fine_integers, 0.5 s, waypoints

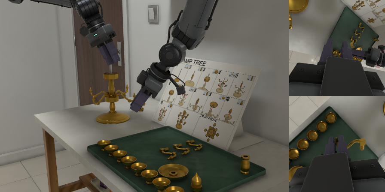R 230 -142 158, -24 53 -81, 75 64 19, 11. L 312 47 283, 23 -35 -91, 10 -92 38, 24. Base. Camera -497 -855 450, 71 66 -25, 67 -74 -2
23006,-14239,15841,-10271,-24122,-5703,1064,31156,4702,28275,27466,1933,2914,2403,0,0,0

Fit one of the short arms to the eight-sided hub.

26419,-5939,22622,-13165,-17789,-8659,12,31156,4705,28269,27449,1926,2912,2403,-1,-5,-1
